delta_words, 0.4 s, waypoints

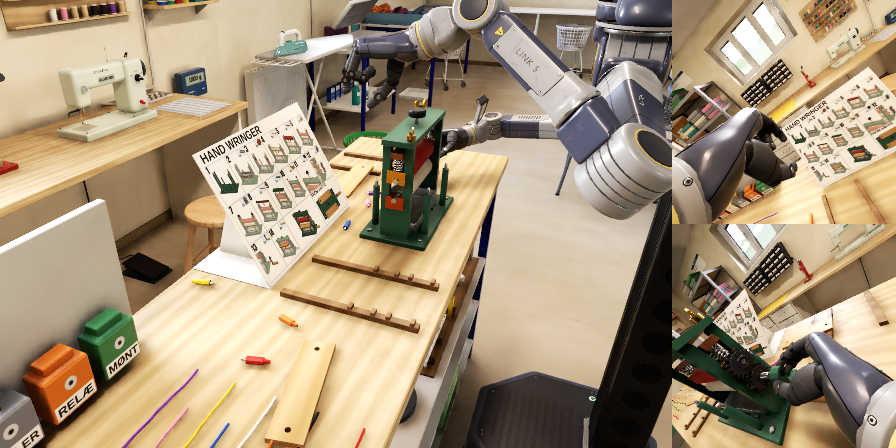R 271 492 1356, -42 24 -87, -90 -1 43, 16, tips 14 31 124, 22 63 125, 6 59 126, -10 43 56, -22 41 51. L 41 214 886, -39 91 18, 82 43 -38, 21, tips 15 -22 124, 15 -72 125, 7 -44 74, -10 -41 65, -22 -39 59. Base. Camera 600, 0 47 88, 100 0 0

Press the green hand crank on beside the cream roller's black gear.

R left 6 up 1 near 13 tipaway 5 cw 2 tipright 2 close 15t503528489i498481492m500490495r500500500l501499501 L right 0 close 1t500501500i500500500m500500500r500500500l500500500 B500500500
